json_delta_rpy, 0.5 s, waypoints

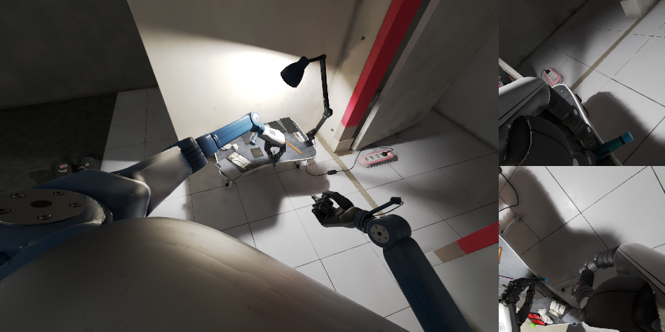R 636 14 460, 47 88 3, 1 3 -100, 0, tips 46 111 135, 41 156 173, 7 57 91, -14 54 83, -31 53 78. L 883 282 274, 3 -5 -100, -50 87 -6, 0, tips 22 -57 175, 33 -75 177, 9 -76 177, -14 -59 84, -31 -58 76. Camera 124 37 1115, 57 31 -76, 47 -88 0

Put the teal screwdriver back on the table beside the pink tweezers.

{"right": {"position": {"x": 0.1, "y": 0.1, "z": -0.2}, "thumb": {"thumb_x": -0.1, "thumb_y": 0.9, "thumb_z": 0.2}, "index": {"index_x": 0.0, "index_y": 0.4, "index_z": -0.5}, "middle": {"middle_x": 0.0, "middle_y": 0.0, "middle_z": -0.1}, "ring": {"ring_x": -0.1, "ring_y": 0.1, "ring_z": -0.1}, "little": {"little_x": 0.3, "little_y": 0.0, "little_z": -0.1}}, "left": {"position": {"x": -0.7, "y": 0.4, "z": 6.8}, "grip": 0.18, "thumb": {"thumb_x": -0.1, "thumb_y": 14.6, "thumb_z": 1.2}, "index": {"index_x": 0.7, "index_y": -13.8, "index_z": 0.6}, "middle": {"middle_x": 0.0, "middle_y": -14.9, "middle_z": 1.6}, "ring": {"ring_x": 0.2, "ring_y": 0.1, "ring_z": 6.5}, "little": {"little_x": 1.6, "little_y": 2.9, "little_z": 5.8}}}
